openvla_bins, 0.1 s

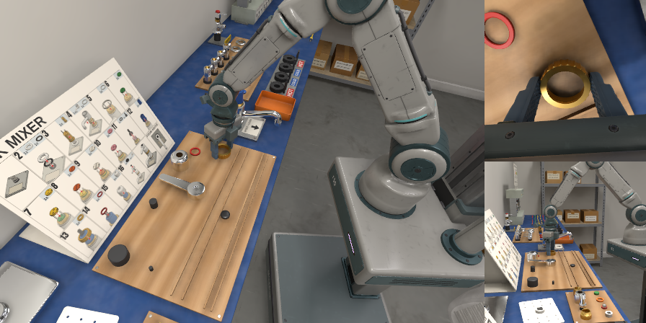R -63 -37 862, -8 66 75, 68 -51 53, 55. Camera 641, 9 -66 -75

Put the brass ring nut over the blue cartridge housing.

128 127 128 128 128 128 110
